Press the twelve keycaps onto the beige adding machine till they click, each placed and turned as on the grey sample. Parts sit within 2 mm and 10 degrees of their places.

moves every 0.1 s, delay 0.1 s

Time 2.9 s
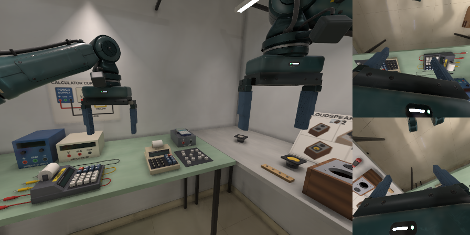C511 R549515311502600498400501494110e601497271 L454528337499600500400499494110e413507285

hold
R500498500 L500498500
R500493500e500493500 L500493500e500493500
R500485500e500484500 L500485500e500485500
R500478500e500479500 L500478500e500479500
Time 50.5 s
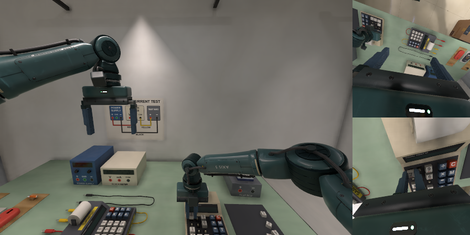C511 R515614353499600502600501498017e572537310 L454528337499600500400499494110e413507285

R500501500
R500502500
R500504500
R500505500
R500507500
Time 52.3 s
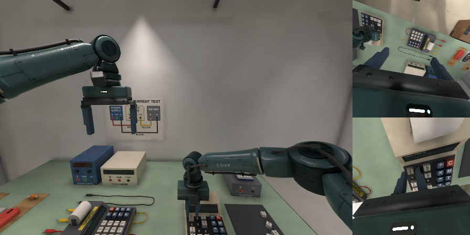C511 R516611353498600503600502495024e573536310 L454528337499600500400499494110e413507285

R540501494500530500500
R551501492500538500500e539489484
R554503490500541500500
R554504490500542500500
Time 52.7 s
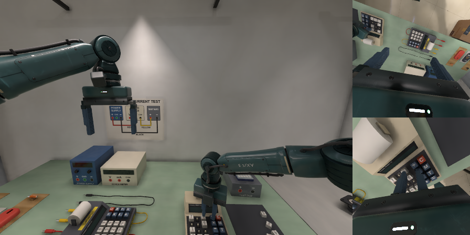C511 R534611350500600503587502451024e586532305 L454528337499600500400499494110e413507285

R554505490499542500500e541504477
R555505491500542500500e540508475
R556507490500543500500e540514473
R555508490499542500500e536515472
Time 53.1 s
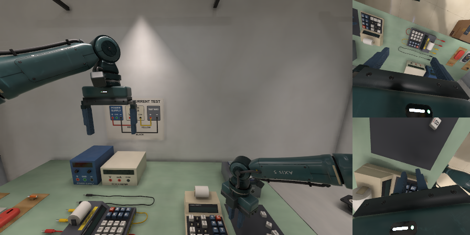C511 R558613346501600503542502409024e603532295 L454528337499600500400499494110e413507285

R552508490499540500500e530513473
R548508492500536499500e526515474
R538506493500528499500
R526506495500519500500
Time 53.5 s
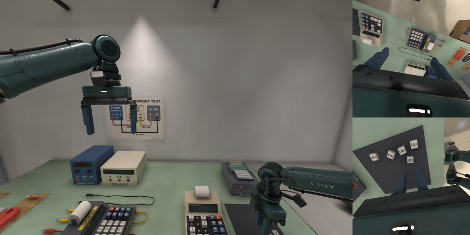C511 R580616341503600502487502401024e617539283 L454528337499600500400499494110e413507285

R513507498500510500500
R504510499
R500508500
hold
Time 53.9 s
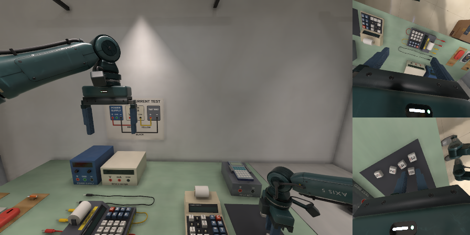C511 R585620340503600501474502403024e621541279 L454528337499600500400499494110e413507285

hold
hold
R499505500
R499510500
R500509500
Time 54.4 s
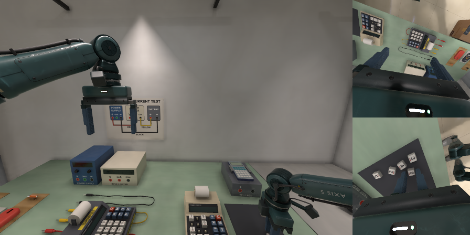C511 R584622340503600501475502403024e620542280 L454528337499600500400499494110e413507285

R500504500500500500485
hold
hold
hold
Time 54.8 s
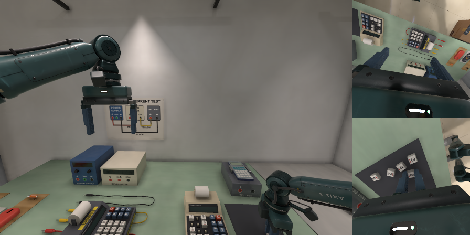C511 R584623340503600501475502403017e620542281 L454528337499600500400499494110e413507285

R500499500
R500489500
R498479500500498500500
R493481501500490500500
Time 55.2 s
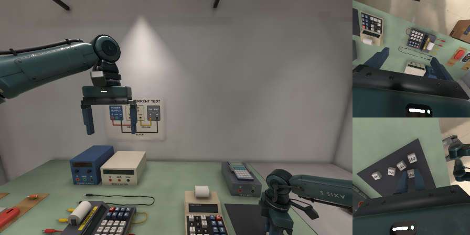C511 R584620340503600501475502403017e620542280 L454528337499600500400499494110e413507285

R487490502500479500500
R479495504500467500500
R473494506500458500500
R470493506500454500500e485494517
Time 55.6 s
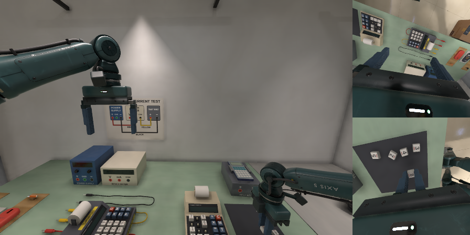C511 R577616342502600502512502401017e619540282 L454528337499600500400499494110e413507285

R469493506500453500500e484494517
R470494506500453500500e484496517
R471495506500454500500e484498516
R470496506500454500500e482498516
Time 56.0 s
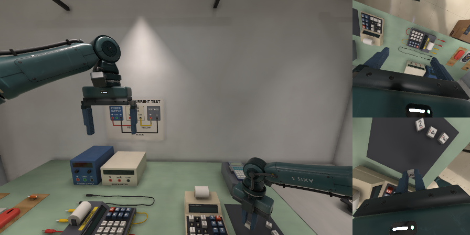C511 R564614345501600503572501431017e612539289 L454528337499600500400499494110e413507285

R470496506500453500500
R470496506500453500500
R470497506500454501500
R470498505501453501500
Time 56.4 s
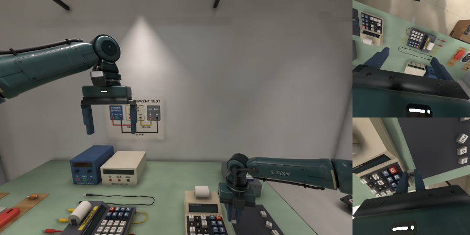C511 R550611348499600502600501492017e604538296 L454528337499600500400499494110e413507285

R470498506501453500500
R470500505500453500500e477500514
R470500505500453500500
R471500506500453500500
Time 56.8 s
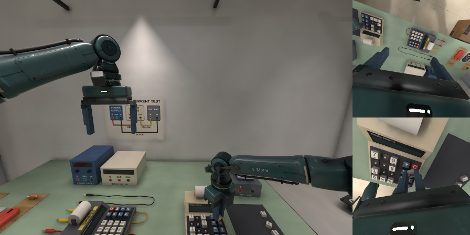C511 R537611350497600501582502558017e595539302 L454528337499600500400499494110e413507285

R471501506500454500500
R472502505500457500500
R475502504501460501500
R481501504501468501500
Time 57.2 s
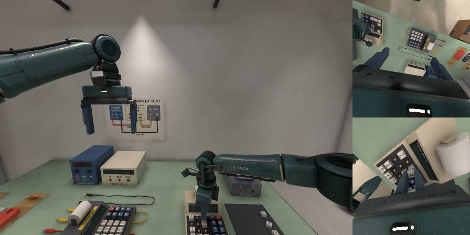C511 R524611351497600499530502595017e585541307 L454528337499600500400499494110e413507285

R486501503500478500500
R492505502500489500500
R497510500500496500500
R501508500
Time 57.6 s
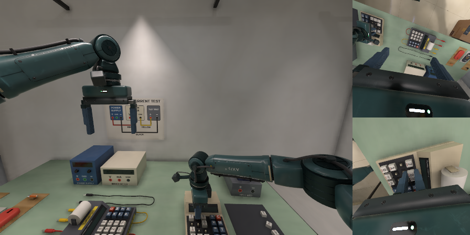C511 R519613352497600499502501600017e580543309 L454528337499600500400499494110e413507285

hold
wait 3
R500501500
R499503500
R499506500
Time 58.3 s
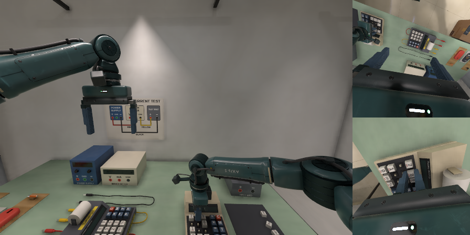C511 R519614352497600499502501600017e580544309 L454528337499600500400499494110e413507285

R500507500
R500507500
R500505500
hold
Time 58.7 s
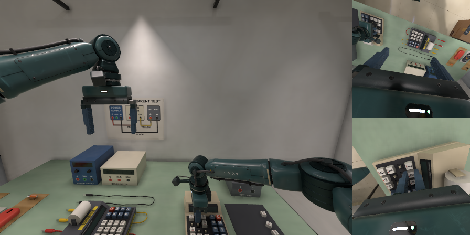C511 R519616352497600499502501600017e580545309 L454528337499600500400499494110e413507285

hold
R500503500499500500514
R500502500500500500504
R500501500500500500500
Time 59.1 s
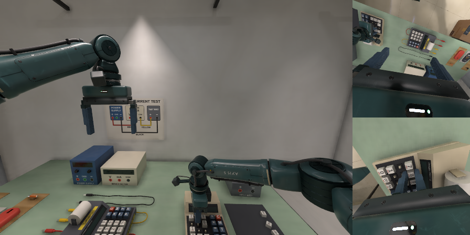C511 R519616352497600499502501600023e580545309 L454528337499600500400499494110e413507285

R500499497
R500487499
R502478500500501500503
R513483499500508500500e511487495
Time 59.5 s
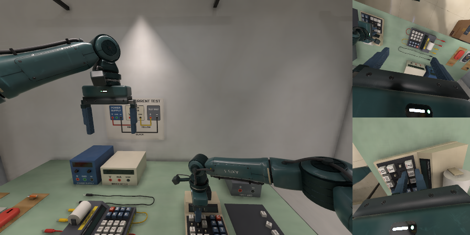C511 R519613352497600498502502600021e580544309 L454528337499600500400499494110e413507285

R527495497500516500500
R542501495500524500500
R552502494500531500500
R556503492500534500500
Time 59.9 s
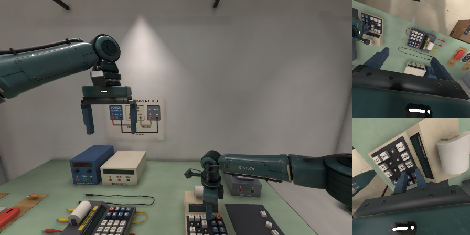C511 R532611351497600500529501596024e589541305 L454528337499600500400499494110e413507285

R556504491500534500500
R556505492500534500500
R556505493499534500500e532500474
R555506492499534500500
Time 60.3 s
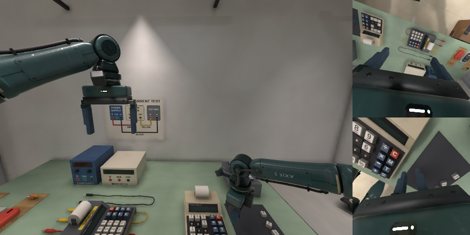C511 R557612348497600501572501569024e606541295 L454528337499600500400499494110e413507285

R555506492500533499500
R553508493500531499500
R548507494500529500500
R537507496500523500500
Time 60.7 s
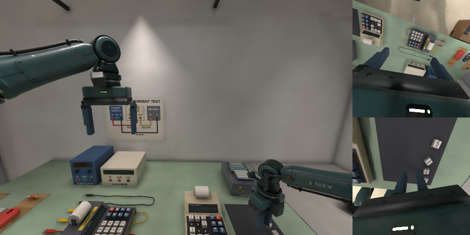C511 R580616345498600502596502528024e618543283 L454528337499600500400499494110e413507285

R526506497500516500500
R513508499
R505510500500502499500
R500507501
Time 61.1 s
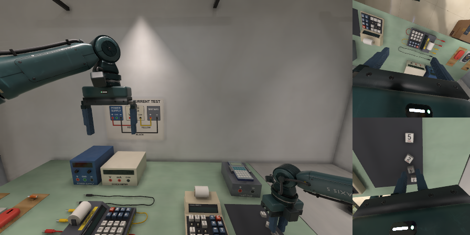C511 R590619344498600503600502509024e622545278 L454528337499600500400499494110e413507285

hold
R500500500
hold
R500501500
R500506500
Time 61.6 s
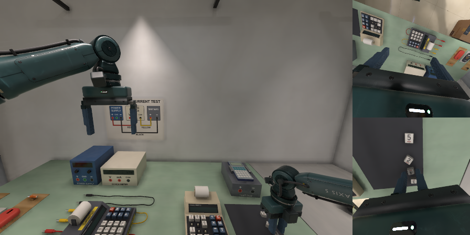C511 R590620345499600503600501509024e622546278 L454528337499600500400499494110e413507285

R500511500
R500510500
R499506500500500501485
hold
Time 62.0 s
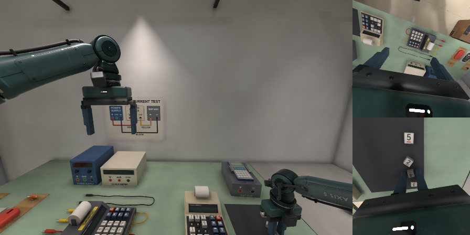C511 R590624345499600503600501509024e621547279 L454528337499600500400499494110e413507285

hold
hold
R500498500
R500488500e500493499
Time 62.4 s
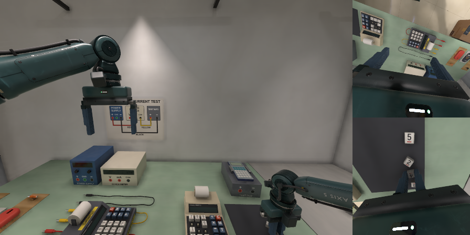C511 R590624345498600503600502509017e622547279 L454528337499600500400499494110e413507285

R499479500500498500500
R491481500500490499500
R481489501499479500500
R470493501499466500500
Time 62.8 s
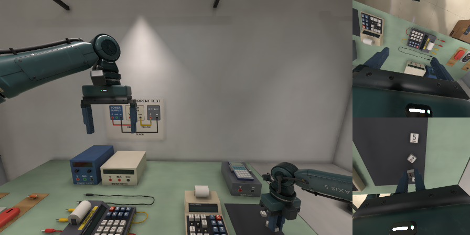C511 R587616345498600503598501519017e622544278 L454527337499600500400499494110e413507285

R463493502500458500500
R460493502500455500500
R460493501500454500500e484494518
R460494502500453500500e482493519
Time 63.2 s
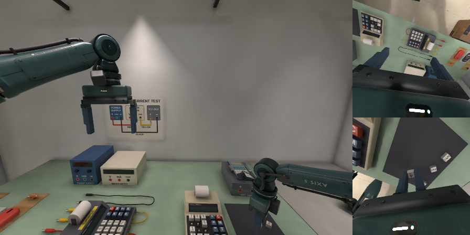C511 R571614345497600500569502572017e617543285 L454527337499600500400499494110e413507285

R460495502500454501500e481495519
R459496501500454501500
R459496502500453501500
R460497502500453500500
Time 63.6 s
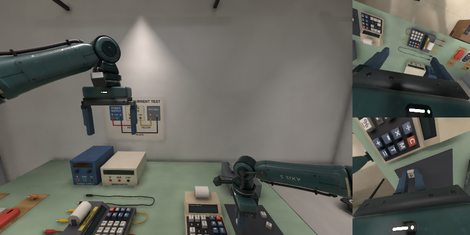C511 R553612345497600499508502600017e609541293 L454528337499600500400499494110e413507285

R460497502500454500500
R460498502500454500500
R460499502500454500500e472499517
R460500502500453500500e471500516
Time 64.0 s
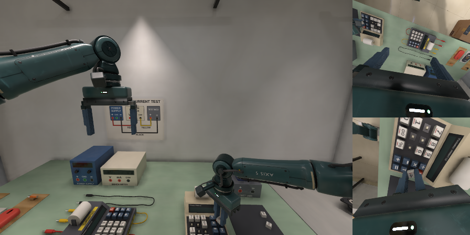C511 R536611344499600497443502582017e598542301 L454528337499600500400499494110e413507285

R461500502500454501500e471502514
R463502501500456501500e472504512
R466502502501460500500
R473501501501469500500
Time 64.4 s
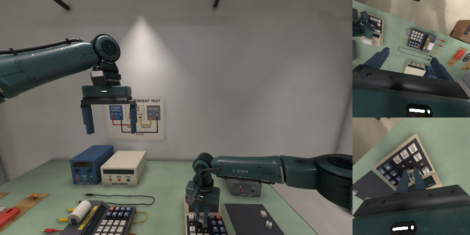C511 R521611344501600497404502529017e585541307 L454527337499600500400499494110e413507285

R482502501500478500500
R491506501500488501500
R497509500
R500507500
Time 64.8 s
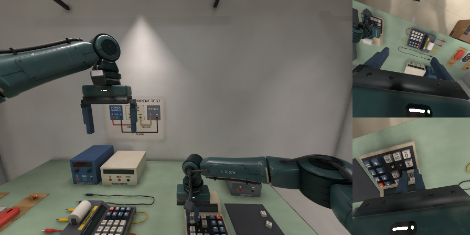C511 R514613345501600497400501502017e578543309 L454527337499600500400499494110e414507285

hold
hold
hold
R501501500
R501502500500500499500
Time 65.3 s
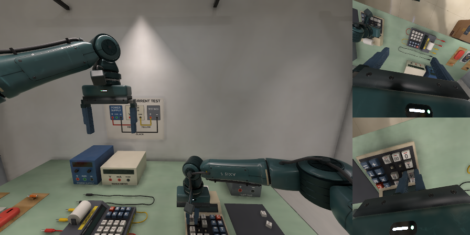C511 R515614345501600498400501502017e578544309 L454527337499600500400499494110e413507285

R501504500
R500505500
R500507500
R500507500
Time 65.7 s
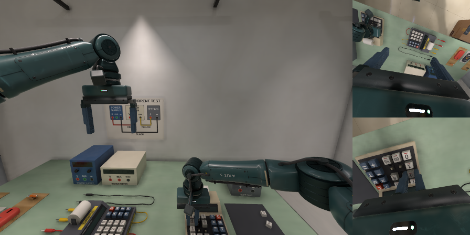C511 R515615345502600497400502502017e578545310 L454527337499600500400499494110e413507285

R500505500
hold
hold
R500502500499500500515
R500501499500500500504
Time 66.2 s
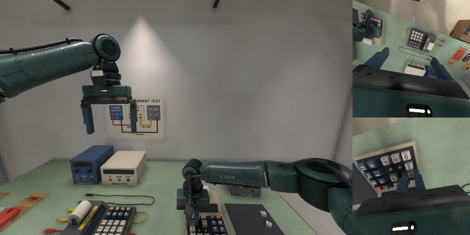C511 R515616345502600498400502502017e578546310 L454527337499600500400499494110e413507285

R501500500500500500500
R503497500
R500487500
R503478501500502500503
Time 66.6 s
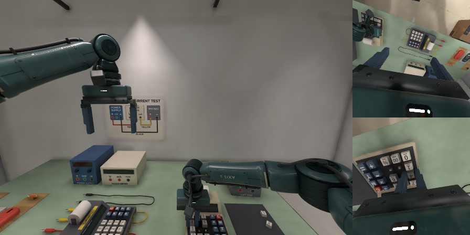C511 R515616345501600497400501502021e578546310 L454527337499600500400499494110e413507285

R514483503500510500500
R529495505500519500500
R546501509500529500500
R557502512500538500500e535497485
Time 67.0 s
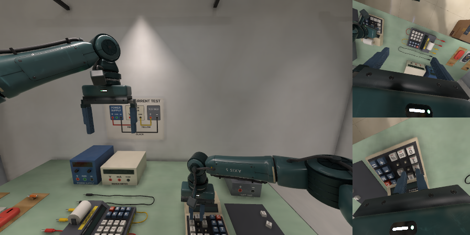C511 R521610346501600497401501516024e583543308 L454527337499600500400499494110e414507285

R562503513500542500500e535497483
R562504513500542500500
R563505513500541499500
R564506512499542499500
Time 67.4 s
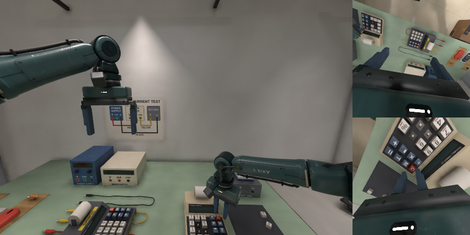C511 R545613352499600497427501568024e598543301 L454528337499600500400499494110e413507285

R563506512500542500500
R561507512500541500500
R558507512500539500500
R553507511500535499500e509502491
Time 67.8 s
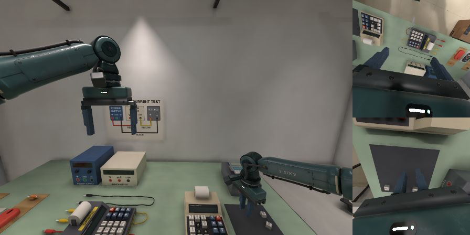C511 R571615358497600498480502598024e608546294 L454528337499600500400499494110e413507285

R542506509500528499500
R529505506500519500500
R515507503501510500500
R505510501
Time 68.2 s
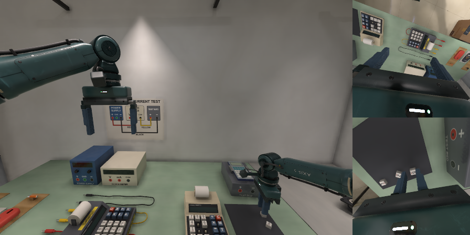C511 R590618362497600498522502598024e611547292 L454528337499600500400499494110e413507285

hold
R499502500
hold
hold
